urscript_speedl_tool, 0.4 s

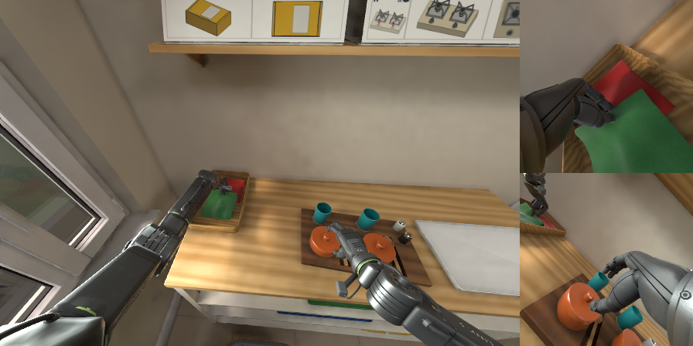R 225 510 255, -5 88 47, -9 -47 88, 52, tips 12 7 105, 20 72 105, 5 72 105, -9 34 55, -18 33 50. L -174 634 564, 0 100 0, -10 0 -100, 0, tips 11 -32 105, 20 -42 106, 4 -45 106, -8 -36 47, -18 -35 43. Base. Head 4 42. Camera 1529, 0 67 74, 100 0 0

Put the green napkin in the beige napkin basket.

speedl(in_tool([0.000, 0.000, 0.000, 0.00, 0.00, 0.00]), a=5) # right
rq_move(89) # right
set_thumb([0.000, 0.000, 0.000]) # right
set_index([0.000, 0.000, 0.000]) # right
set_middle([0.000, 0.000, 0.000]) # right
set_ring([0.000, 0.000, 0.000]) # right
set_little([0.000, 0.000, 0.000]) # right
speedl(in_tool([0.000, 0.000, 0.000, 0.00, 0.00, 0.00]), a=5) # left
rq_move(143) # left
set_thumb([-0.003, 0.082, 0.013]) # left
set_index([0.006, -0.070, 0.008]) # left
set_middle([0.001, -0.062, 0.010]) # left
set_ring([0.001, 0.002, 0.012]) # left
set_little([0.002, 0.004, 0.014]) # left
set_base([0.000, 0.000, 0.000])
set_head([0.00, 0.00])
